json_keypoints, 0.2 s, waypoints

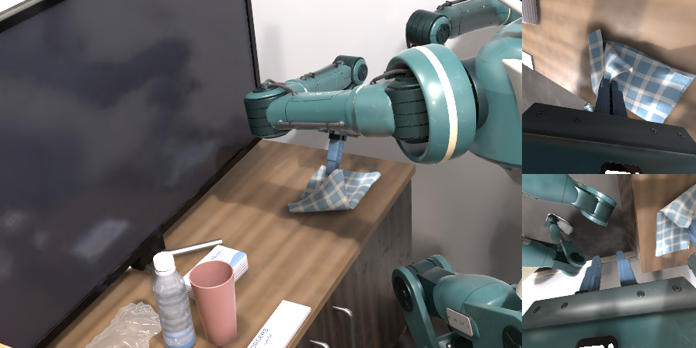R 249 112 695, 0 0 -100, 72 70 0, 26. L 420 246 565, -35 37 -86, 60 -61 -51, 2. Camera -954 711 1421, 84 -19 -51, -28 -95 -11
{"right": {"points": [248.8, 111.7, 815.4, 232.4, 96.3, 695.3, 265.4, 128.4, 695.4]}, "left": {"points": [461.9, 202.0, 668.5, 426.3, 239.6, 559.7, 413.2, 253.0, 570.8]}}

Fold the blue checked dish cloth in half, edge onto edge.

{"right": {"points": [248.6, 112.2, 815.1, 232.1, 96.8, 695.0, 265.1, 128.8, 695.2]}, "left": {"points": [459.4, 204.6, 668.8, 423.7, 242.4, 560.2, 411.6, 254.7, 570.3]}}
